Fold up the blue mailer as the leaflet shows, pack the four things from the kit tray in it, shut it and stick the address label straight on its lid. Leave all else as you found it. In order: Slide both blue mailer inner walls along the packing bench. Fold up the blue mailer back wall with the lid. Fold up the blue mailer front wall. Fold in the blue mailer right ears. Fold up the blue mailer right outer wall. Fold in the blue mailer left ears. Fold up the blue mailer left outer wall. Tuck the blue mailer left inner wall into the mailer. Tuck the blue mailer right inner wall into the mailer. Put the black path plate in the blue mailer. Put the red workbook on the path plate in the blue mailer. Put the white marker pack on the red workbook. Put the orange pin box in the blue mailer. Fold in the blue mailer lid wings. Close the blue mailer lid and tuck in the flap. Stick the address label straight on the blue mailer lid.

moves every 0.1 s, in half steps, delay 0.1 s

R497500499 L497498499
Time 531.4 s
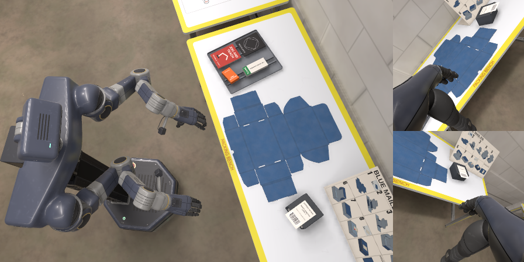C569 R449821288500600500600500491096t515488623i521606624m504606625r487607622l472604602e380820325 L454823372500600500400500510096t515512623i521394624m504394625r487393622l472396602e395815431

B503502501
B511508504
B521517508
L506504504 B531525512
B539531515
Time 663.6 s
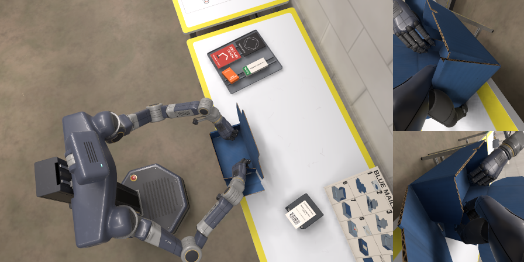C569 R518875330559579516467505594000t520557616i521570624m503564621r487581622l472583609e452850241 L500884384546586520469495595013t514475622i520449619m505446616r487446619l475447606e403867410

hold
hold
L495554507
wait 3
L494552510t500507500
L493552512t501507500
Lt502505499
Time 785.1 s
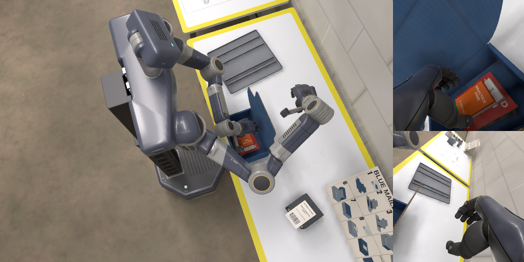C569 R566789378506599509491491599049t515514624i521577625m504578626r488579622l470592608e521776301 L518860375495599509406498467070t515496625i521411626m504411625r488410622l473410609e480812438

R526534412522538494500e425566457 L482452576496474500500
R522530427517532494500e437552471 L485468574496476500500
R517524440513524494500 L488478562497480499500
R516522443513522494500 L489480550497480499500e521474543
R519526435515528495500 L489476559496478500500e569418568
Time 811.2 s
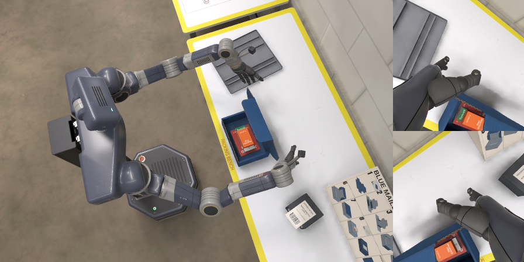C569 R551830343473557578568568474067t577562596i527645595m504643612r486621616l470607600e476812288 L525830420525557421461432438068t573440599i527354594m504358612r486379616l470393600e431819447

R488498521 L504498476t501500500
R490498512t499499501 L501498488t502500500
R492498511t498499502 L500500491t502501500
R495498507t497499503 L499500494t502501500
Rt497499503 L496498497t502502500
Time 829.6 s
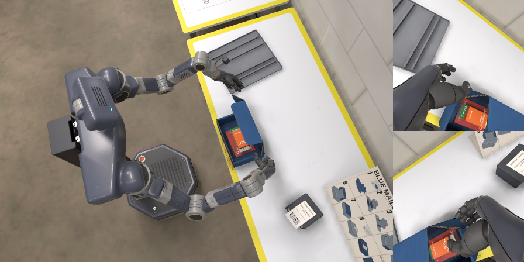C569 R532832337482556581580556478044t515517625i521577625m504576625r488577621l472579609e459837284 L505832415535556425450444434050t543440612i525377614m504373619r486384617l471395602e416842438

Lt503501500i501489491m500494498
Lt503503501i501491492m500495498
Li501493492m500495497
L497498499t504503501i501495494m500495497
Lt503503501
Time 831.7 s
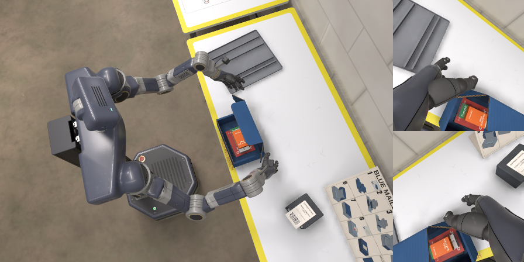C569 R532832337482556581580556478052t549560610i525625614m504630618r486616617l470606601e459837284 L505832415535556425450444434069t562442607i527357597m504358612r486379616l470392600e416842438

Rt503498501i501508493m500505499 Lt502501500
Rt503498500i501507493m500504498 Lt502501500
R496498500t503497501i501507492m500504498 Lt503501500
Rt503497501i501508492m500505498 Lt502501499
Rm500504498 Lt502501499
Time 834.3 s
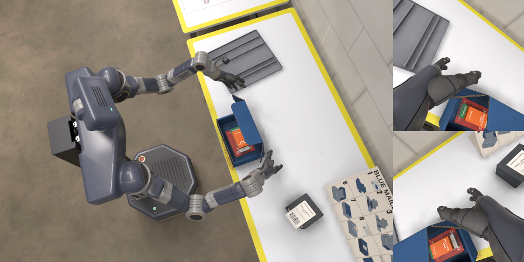C569 R532832337482556581580556478073t568555607i527644596m504642612r486620616l470608600e459837284 L505832415535556425450444434068t574441600i527357597m504358612r486379616l470392600e416842438

Rt501500499 Lt501499499
Rt501501499 Lt500499498
Rt501501499 Lt501499498
Rt500502499 Lt501499498
Rt501501499 Lt500498498
Rt501500499 Lt500498498
Rt501500499
Rt501501498 Lt501499499
R498494519498500505500t500502498 L505496488498500505500t501499499
R500490554496500511500t500502498 L522494467496500511500t501500499
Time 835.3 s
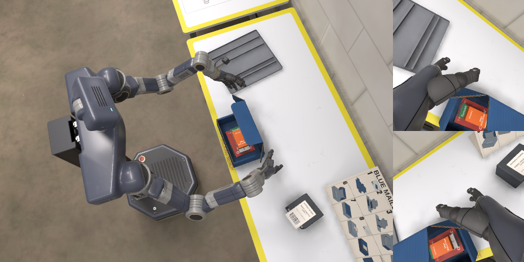C569 R532832337482556581580556478070t570557604i527644596m504642612r486620616l470608600e459837284 L505832415535556425450444434065t575438596i527357597m504358612r486379616l470392600e416842438

R497490575495500513500t500502498 L529494450495500513500t502500499
R490492579495500512500t500502498 L526496445496500511500
R479494562496502506500 L511496450498498505500t501500499
R469496528499504503500t501501499 L491498460499496503500t500501500
R467498505503510501500t502500499 L481500465497490499500t498501502
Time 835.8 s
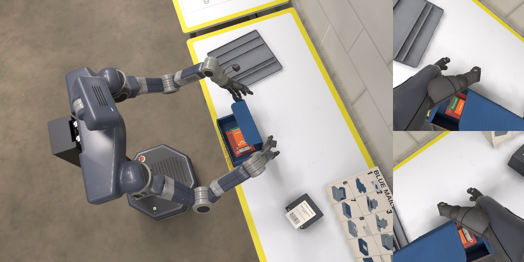C569 R530830354477557579574563475067t570561601i527644596m504642612r486620616l470608600e466832292 L511831403530557424456437436065t577437594i527357597m504358612r486379616l470392600e425837434

R470500503502520499500l497498502 L484500468497480499500t497501503l496501501
R476502510502526499500t503499500l496496503e482520500 L491500469497474499500t496501503l496503502
R481502516503530501500t503499500l497495504 L499502471497470499500t497501503l496503503
R487502520503532501500t503498500l497495503 L506504471497468499500t498501502l497504503e506502481
R487504524503532501500t503498499l497496503 L508504471497468499500l498505503
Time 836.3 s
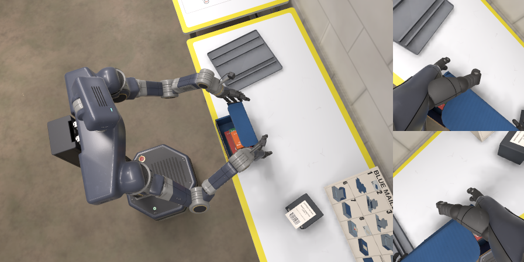C569 R524830357494556583567564462068t574560600i527644596m504642612r486620616l467607601e461838293 L509831394545555430469436430066t573439598i527357597m504358612r486379616l466392600e424840429

R490502521503524501500l498497502 L507502479497476499500t500501501r499501500l500502501
Rt501500499r499500501l499498501 L504500489499488498500t501501500l502500500
R496500504501502502500t500502499r499498502l501502499 Lr499504501l504497498
Rt500502499r498496502l502505497 Lt502501500r499506503l505496497
Rt499502498r498495503l503506496 Lt502500500r500508504l504496498
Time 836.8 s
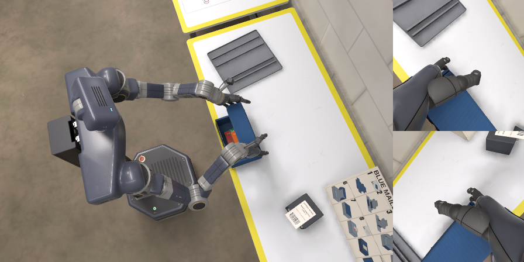C569 R523831360508555583559564452069t577559599i527644596m504642612r486623616l466604602e459840296 L512832390557555439482436425068t573440599i527357597m504358612r486377615l466394601e426840426

Rt500502498r498493503l502505496 Lr500510505l502499499
Rt500502498r498491504l502502499 Lt502501500r501509505l501501501
Rt499503498l502499501 Lt502501500
Rt499502498r499491504 Lr502507504
Rt500502498r500490504 Lt501501499r502505503
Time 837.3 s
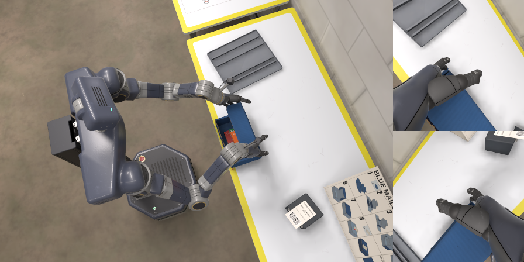C569 R523831360508555583559564451066t576562596i527644596m504642612r485622616l470610599e459840296 L512832391557555439482436425069t576441599i527357597m504358612r485380617l470393600e426840426

Rt500502499r501490504 Lt501500499r502504502
Rt500502499r502490504 Lt500499499r501503501
Rt500501499r503492504 Lt500498499r500502500
Rr503494504 Lt500498499r498502500
R496498506t498500501r502495503 Lt500498499r496502500
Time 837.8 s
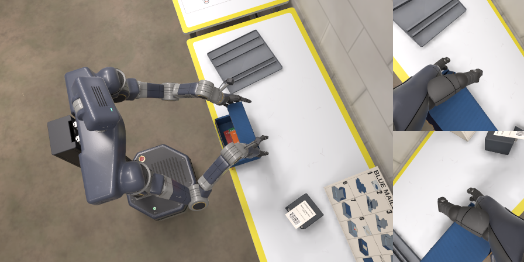C569 R523831360508555583559564451062t575566593i527644596m504642612r487619617l470608600e459840296 L512832390557555439482436425068t578441598i527357597m504358612r488379616l470392600e426840426

Rt497499502r500497502 L497500499t500499498r495504501
Rt497499503r498497501 L497500499r495505503
Rt497498503r496498501 Lt500499498r497507505
Rt498498502r496498500 Lt499498498r500505505
Rt499497502r496497500 Lt499497498r503506504
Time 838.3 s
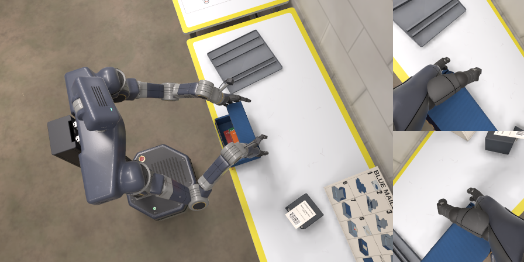C569 R523831360508555583559564451064t572564596i527644596m504642612r486621616l470608600e459840296 L511832391558555439482436425066t578439596i527357597m504358612r483378616l470392600e426840426

Rr498496501l499500500 Lr506506503
Rr500496502l496499501 Lt499497499r507505502
Rt501499500r502495503l495500500 Lt499498499r507502499
Rt502499500r503495504l495501499 Lr505498497
Rr503495504l495502499 Lt498500501r500497497
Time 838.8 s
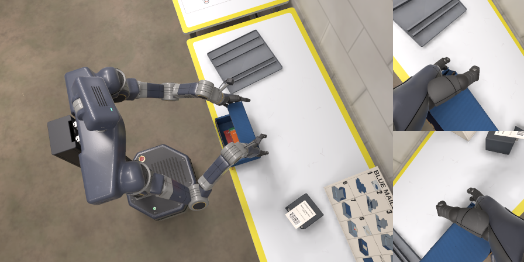C569 R523831360508555583559564451067t571561598i527644596m504642612r485621615l467607600e459840296 L511832390557555439482436425062t576435593i527357597m504358612r489379617l470392600e426840426

Rr502495504l495504497 Lt497500502r495501500
Rt502500500r500495503l498505497 Lt496501503r491506503
Rr498495502l505500500 Lt497502503r491511506
Rt502500500r496498500l507498502 Lr491510506
Rt502499500r495501498l506499501 Lt499502502r495507505
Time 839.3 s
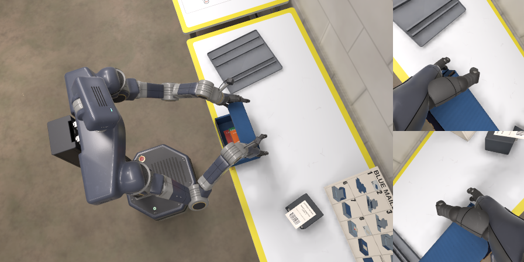C569 R523831360508555583559564451067t574560598i527644596m504642612r487621617l464610599e459840296 L512832390557555439482436425063t572435596i527357597m504358612r483377614l470392600e426840426

Rr496502498l503500500 Lt500502502r501506504
Rt502499500r498500499l501499501 Lt500502501r508506504
Rr501498500l498497503 Lt501502501r510506503
Rr504495502l497495504 Lr510505502
Rr506493504l497495504 Lt502501500r509502499
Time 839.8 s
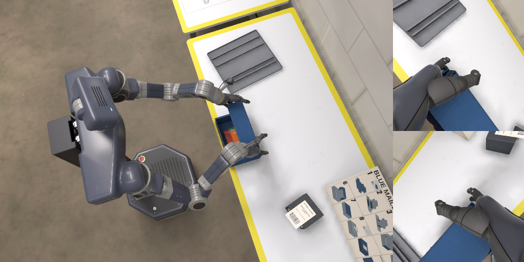C569 R523831360508555583559564452069t577559599i527644596m504642612r483623614l470608599e459840296 L511832391557555439482436425066t571439598i527357597m504358612r486380618l470392600e426840426

Rr506495504l496497502 Lt502501500r505499498
Rr504495504l496499501 Lt502501500r499497497
Rt501500499r501495504l495504497 Lt502501500r492499499
Rt500501499r498496503l497504497 Lr490503501
Rt500501499r495497502l500505497 Lt502501500r491507504
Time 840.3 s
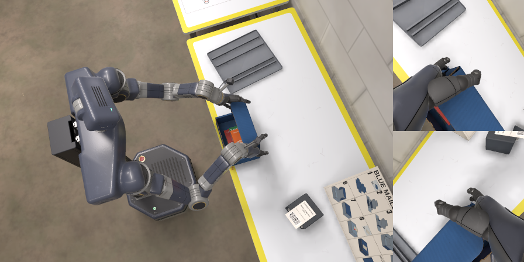C569 R523831360508555583559565452069t577559598i527644596m504642612r489620617l465605602e459840296 L512832390557555439482436426068t574440599i527357597m504358612r490375613l470392600e426840426

Rt500501499r493498500l504506496 Lr491510506
Rt500501499r493503497l506503498 Lr494507505
Rt500501499r495505495l505500500 Lt501500500r500506504
Rr500504496 Lr508506504
Rt500501499r505499499l500496503 Lt501500500r510507504
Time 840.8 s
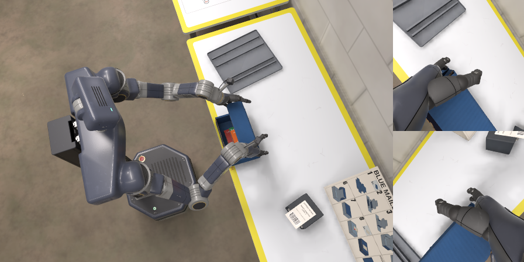C569 R523831360508555583559564452067t577561596i527644596m504642612r480625613l470610598e459840296 L511832391557555439482436425069t576441599i527357597m504358612r480379617l470392600e426840426

Rr506497502 Lr510506503
Rr503496503 Lt501500499r509505501
Rt499500501 Lr506500498
Rt498499501r500496504 Lt500499499r500496496
Rt498499502r500495504 Lt500499499r492496496
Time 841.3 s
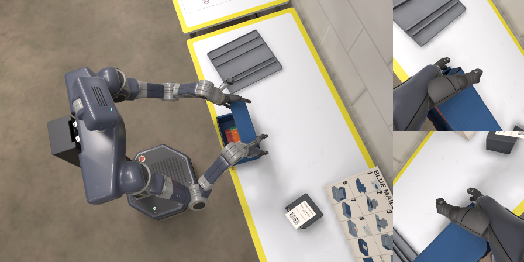C569 R523831360508555583559564452066t577562596i527644596m504642612r486623614l470607600e459840296 L511832390557555439482436426069t578441598i527357597m504358612r493381617l470392600e426840426

Rt497499502r500494504 Lt500498499r490498498
Rr501492504l499499501 Lt500498499r490502502
Rt498499502r501492504 Lr491506505
Rt499500501r501493503 Lt500499499r495506505l498501501
Rr501495501 Lt500499499r501505505l499500500
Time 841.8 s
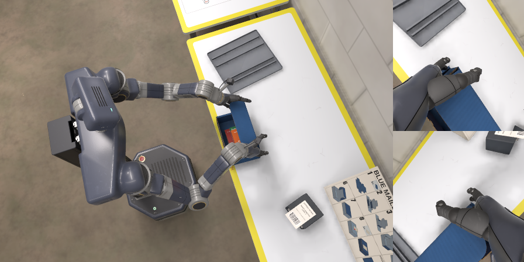C569 R523831360508555583559564452067t573560599i527644596m504642612r486620617l469606601e459840296 L512832390557555439482436426066t578439597i527357597m504358612r481376614l470392600e426840426

Rt501499500r500499499 Lr509507505
Rt502499500r500500499 Lt500499499r511509504l501499500
R496498502502500499500r499501499 Lr510504501
Rt502499500r499501500 Lr509499497
Rt502499500l500499501 Lt499501501r505495495
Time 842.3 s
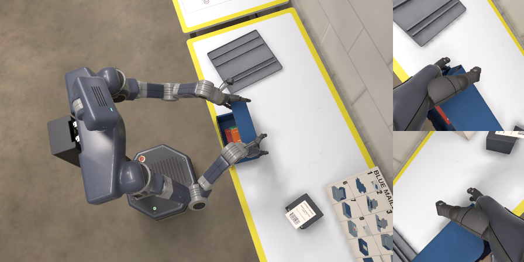C569 R523831360508555583560564452068t575559599i527644596m504642612r486621615l469606601e459840296 L511832390557555439482436426065t578437595i527357597m504358612r489382618l470393600e426840426

Rr499500501 Lt498501502r499495495
Rt502499500r499498502 Lt497501502r491498498
Rt501500499r499497503 Lt497501502r490503502
Rr500497502 Lt498501502r490506505l499501501
R494508505502502499500r501496502 L500506504499502498500t498501502r492506505l498504503
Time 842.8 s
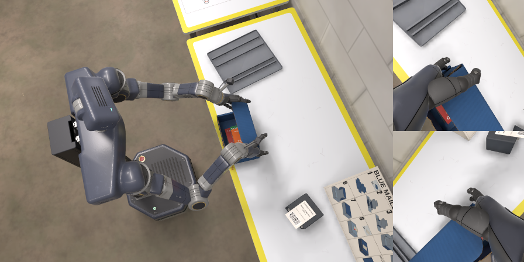C569 R523831360508555583560564452070t578558599i527644596m504642612r485621617l469606601e459840296 L512832390557554439482436426066t575438597i527357597m504358612r485375612l470392599e426840426

R487522513502504495500t500502499r502498500 L503518510500504496500r496506505l499500501
R487534515504504494500t500502499r502501498 L504528512502504495500t500501501r503506505l501499499
R493540512t500502499r501502498 L502532508t501501500r510507504
R497532508t500501498r499499499 L501526502499502498500t502501500r510506503
R500516504t500501498r497496502 Lr510500498
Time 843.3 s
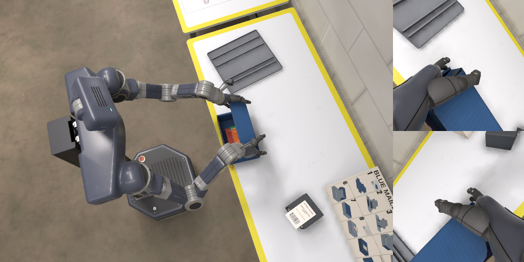C569 R522837362512554584560563451068t578560598i527644596m504642612r488624614l469605602e453845296 L512837392557554438478437425067t573440599i527357597m504358612r483381619l470395601e422843426

R494508501503500496500t500501498r496492504 L494506496502500495500t504505500r509495495
R479512497505500488500t499502498r495491506 L481510494503500487500t507511501r505495495
R469516495507500483500t499503498r496493505 L473514491504500480500t506511501r498494495
R467516496508500480500 L470514488505500479500t505512502r490498499
R470518497507500479500t499503499r500493504 L471518490507500479500t504512501r490501502l496495497
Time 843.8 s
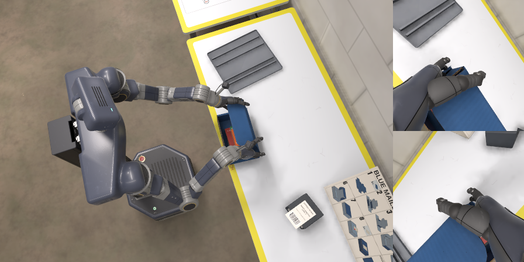C569 R519841361516551585565559453065t577563594i527644596m504642612r484621616l469605602e445851296 L510841391561550439473441424077t581450600i527357597m504358612r493376613l470395601e415849425

R474524497509500478500t499502499r503495503 L476522492508500476500t504512501r493504504l494496497
R479520499509500482500r504496502 L481518494504500480500
R488510499505500491500t502498499r505498500 L489508496499500489500t496478494r504508505l500502501
Rt504493500r504502497 Lt495477495r507511506
Rt506489500r502505496 L502500499500500500500t494480496r509513506l501503502
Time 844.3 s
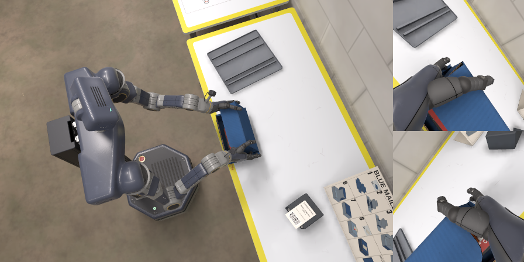C569 R514845359524543587575549455064t578564592i527644596m504642612r488620617l469604602e427859297 L504845390569542441463450421078t584451598i527357597m504358612r485378616l466392599e400856421

Rt506488500r499504496 Lt495490497r507512505
R497500504t503493500r496502499 Lt499496497r504507502l500501501
Rt494505502r497498502 Lt503503497r499500499
Rt490510503 Lt506508498r494494496l500499500
Rt491509503 Lt506508498r490491495
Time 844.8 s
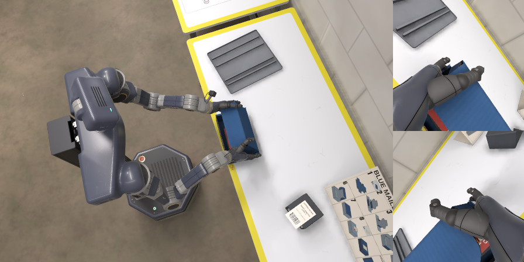C569 R514845360524542587575550455074t583554593i527644596m504642612r486624614l470605602e427859297 L505845389569542442463451421069t584442593i527357597m504358612r491385619l467394601e400856421

Rt495507500r500497502
Rt500504498r501495503 Lt493486497r501500501
Rt503500498r501494504 Lr506505504
Rt504495499r501493504 Lr509505504
Rt505491500r501492504 Lt495493499r508507504
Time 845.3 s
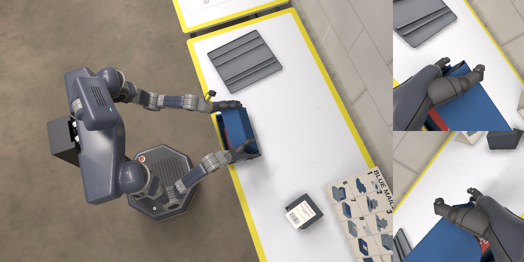C569 R514845360524543587575549455068t579560593i527644596m504642612r486622616l469605602e427859297 L505845390569542441464450421066t584438590i527357597m504358612r485377615l467394601e400856421

Rt505490500r501493503 Lt499497498r506508504
Rt501498500r499496501 Lt502502498r502508503
Rt493507502r498499499 Lt506507498r497504501
Rt490510503r497501498 Lt508511498r492500499
Rt491509502r496502498 Lt507511498r490498497
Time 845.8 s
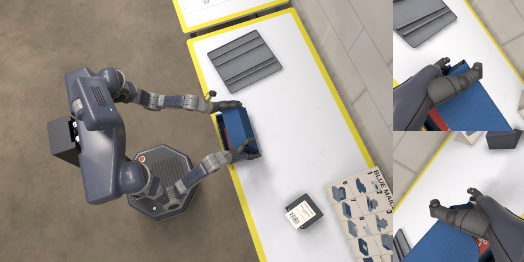C569 R514845360524543587575549455074t583553593i527644596m504642612r487620616l469604602e427859297 L505845390569542442464450421065t585438587i527357597m504358612r490382618l467394601e401856421

Rt495509498r497501500 Lt495493500r497496498
Rt498507498r499499502 Lt492489501r502497499
Rt500503498r502495504 Lt492489501r506501502
Rt502498499r504495504 Lt495496502r507504503
Rt504494500r505493504 Lt498501503r507507505
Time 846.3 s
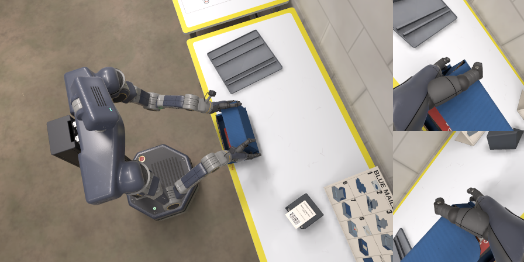C569 R514845360524543587575549455067t579561593i527644596m504642612r484622616l469605602e427859297 L504845390569542441463450421063t584436587i527357597m504358612r485376615l467394601e400856421

Rt505491500r506493504 Lt501506502r505509505
Rt498507497r500500499 Lt505511501r501509504
Rt497509497r497503497 Lt506511500r497502500
Rt495510498r494505496 Lt507510498r492497497
Rt496507498r494503496 Lt498494499r496497498
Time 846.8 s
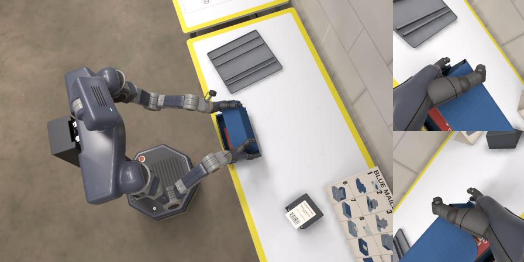C569 R514845360524543587575549455069t582559590i527644596m504642612r487622616l469605602e427859297 L505845390569542441464450421073t587445589i527357597m504358612r489382618l467394601e400856421

Rt499505497r498500500 Lt492487499r497497498
Rt502501497r502497502 Lt492487500
R497502499503502501500t504498497r504497503 L498500501t493491501r501501501
R488502508502508499500t505494498 L497502513499508498500t495495501r503505502
R481502516501514497500t505491499r503497502 L499504521500514496500t499500501r505508504
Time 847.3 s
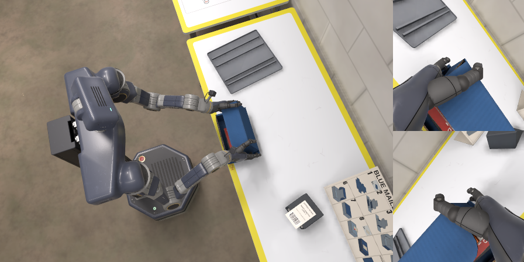C569 R514845360525542587574549454066t584562586i527644596m504642612r485622615l470605601e425859298 L505845390569542441462451422064t583436588i527357597m504358612r484376615l467394601e400857421

R485500514t495506500r501497502 L499502516t504505500r505509504
Rr500496502 Lt507510499r505508504
Rr500495503 L498500501t508511498r503505503
Rt495506500r499494503 L497498499499502498500t499498499r497496498
Rt492508500r500493503 Lt492490501r494492496
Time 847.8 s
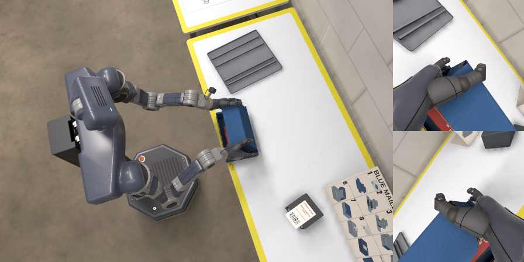C569 R512845362530542586572548451064t583564586i527644596m504642612r486622616l469605602e424860299 L504845392566541437458451423072t589445587i527357597m504358612r489383618l467394601e398857421

Rt490510499r501492503 Lt491489503r492491494
Rt489511499r502492503 Lt493494502r494494496
Rt490510498r503494503 Lt497499502r498500499
R499504498r504496502 Lt502505500r503504503l500498499
R499506498504502503500 Lt506509499r505505504l500497498
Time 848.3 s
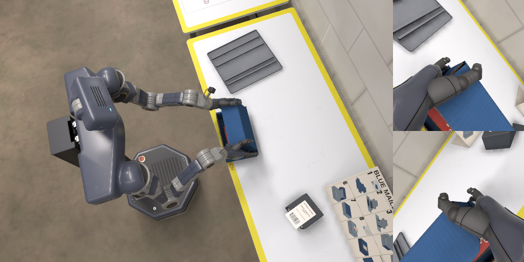C569 R511845362531542585573547450058t577570585i527644596m504642612r485619617l469604602e424860299 L504845392566541437457452424064t582436589i527357597m504358612r480373612l466394601e398857421

R493512499505504497500 L496508502500504496500t508510498r506507504
R479520503507506488500 L487514506502508486500t507511498r507510505l501500500
R471524501504506480500 L480518505508508480500t504507499r507512505l500502501
R473528495496502478500 L477520503517504480500t495496503r506511505
R479526490484500481500 L477518503526502485500t489489505r502507503
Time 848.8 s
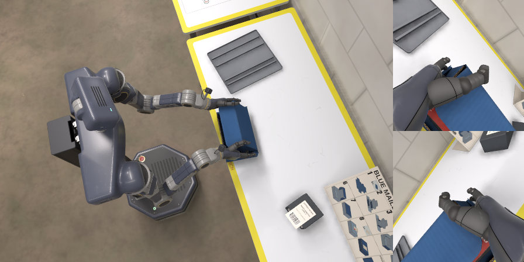C569 R508847362538538584575541448055t575573584i527644596m504642612r489620617l469604602e411862302 L502848394566537435450458424078t591450587i527357597m504358612r489382617l467392600e389860418

R481524489473500486500 L479518503533500495500t488488504r497500500
R480524487471498487500t502495501r496504498 L479520503533500499500t492492502r492492497l500500501
R479524488473498486500t506489501r496505498 L477522503530502498500t495495501r489487493
R477526489479498488500t506489501r498504498 L472524503525502497500t498498500r494491495
R475526490485498487500t504491501 L471526501518502496500t503503499r501499499l500499500
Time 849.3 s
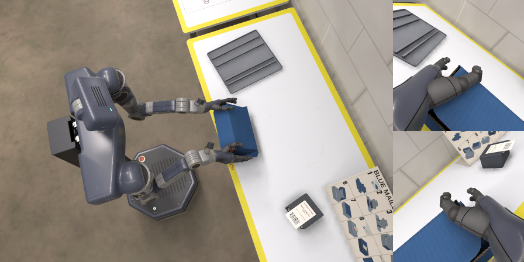C569 R503854359544550575580516442057t576571584i527644596m504642612r486620616l469604602e396861305 L496854395568550447446485417065t578437592i527357597m504358612r483379616l467394601e378862411

R482518491491498491500t499501502e451488518 L480520501511502495500t508508497r505503502
R491508495t497505502e478494511 L491510500t509510497r504504502
Rt493509501 Lt508510497
Rt486513498 Lt501503500
Rt487512498 Lt493494504
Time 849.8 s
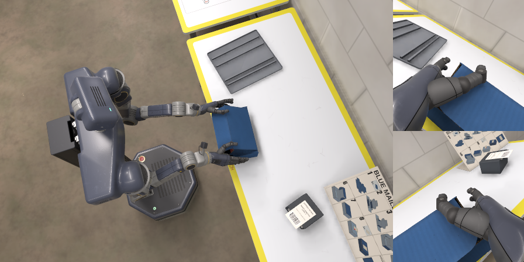C569 R500858358546553572582506443059t577569586i527644596m504642612r486621616l469604602e386859308 L492858396569552450445494417075t588447588i527357597m504358612r486379616l466393600e370861405

Rt491508498 Lt489490505
Rt497502498 Lt490491503
Rt504495500 L501498497
Rt508490500 Lt500499500
Rt507490500 Lt504502497
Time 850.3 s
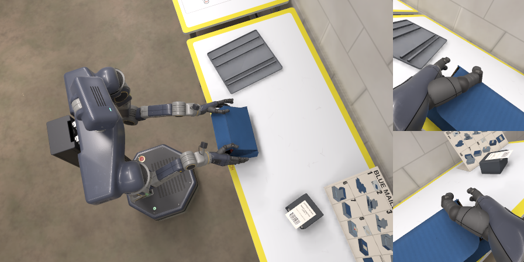C569 R500858357546553571582506443053t570575583i527644596m504642612r486621616l469604602e386859308 L492858395569552450445494417065t578438592i527357597m504358612r486379616l466393600e370861406

Rt505490502 Lt507508498
Rt496500502 Lt507511499
Rt493505502 Lt506512500
Rt489510500 L495490503t497499502
Rt486514497 L480460514t491492504
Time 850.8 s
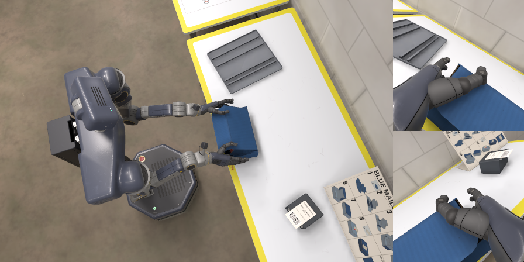C569 R500858357546553572582506443062t575566586i527644596m504642612r486621616l469604602e386859308 L493858395569552450445494417076t586448590i527357597m504358612r486379616l466393600e370861406

Rt486515494 L464432522t489489504
Rt489512494 L443430510t492492502
Rt498504497 L427442496503504501500
Rt508494501 L426458481516516501500
Rt515486504 L433476468530528501500e451486459
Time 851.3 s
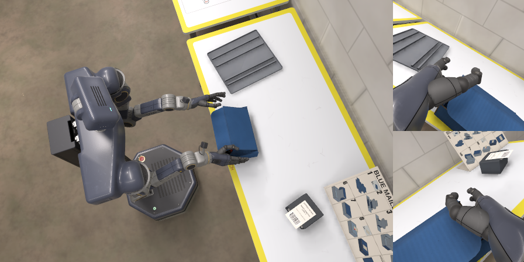C569 R500858358546553571582506443047t563581580i527644596m504642612r486621616l469604602e386859308 L478842398568554450443496418065t574437594i527357597m504358612r486379616l466393600e363860400

Rt515484505 L450494462538536501500
Rt513483505 L464508460543542501500
Rt508487504 L469514460543544501500
Rt500497501 L469514460543544501500
Rt492508499 L468514458544544503500
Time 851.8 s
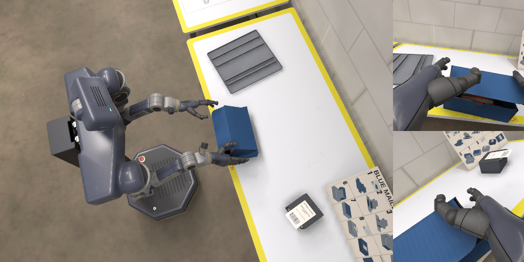C569 R500858357546553572582507443068t582560586i527644596m504642612r486621616l469604602e387859308 L467843388551571452420519444064t574437594i527357597m504358612r486379616l466393600e355858396

Rt486517497 L468514458546542502500
Rt486517496 L469514455545542500500
L469516455544544503500
L469516455544544503500
L472514460538538501500
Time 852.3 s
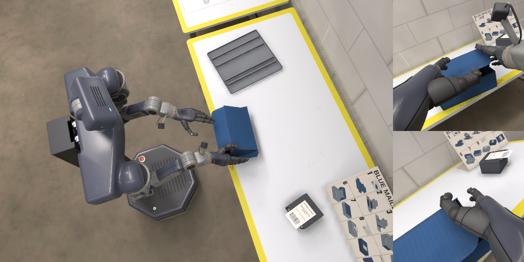C569 R500858358546553572582506443052t570575582i527644596m504642612r486621616l469604602e387859308 L456848376531591472405532499064t574437594i527357597m504358612r486379616l466393600e355859401

L482508478523522502500
Rt497502500 L494502492
hold
L500500500500500500500
hold
Lt499500501
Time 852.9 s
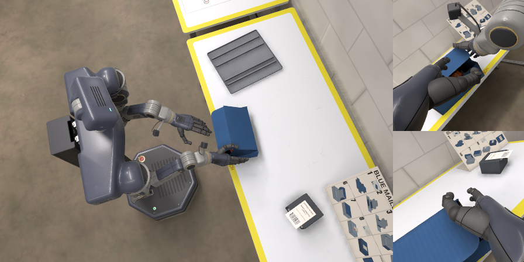C569 R500858358546553571582506443051t569576582i527644596m504642612r486621616l469604602e386859308 L453850372527594482406530517064t574437594i527357597m504358612r486379616l466393600e357859403

L499498498t500494498m500499499r500499500
Lt498480491m500496497r500494497l500498499
Lt492470485m500493495r499489493l498494495
Lt485469484m500493494r498485490l496490491
Lt484479489m500493493r497482485l495488488
